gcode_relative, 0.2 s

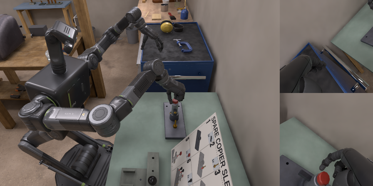R 601 101 969, 1 0 -100, 97 23 1, 16, tips 2 25 124, 29 67 126, 6 45 69, -10 42 62, -21 41 55. L 393 430 1058, 0 0 -100, -100 0 0, 96, tips 15 12 123, 21 -106 124, 4 -106 125, -13 -107 122, -28 -104 102. Base. Camera 681 -625 1617, -26 72 -64, 95 30 -6

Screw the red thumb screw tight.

T1 G91 G1 X0.1 Y0.3 Z-0.1 A0.0 B0.0 C0.0 S2.2
T1 M100 (thumb) 4.5 7.4 -0.4
T1 M100 (index) -3.8 -6.8 -1.8
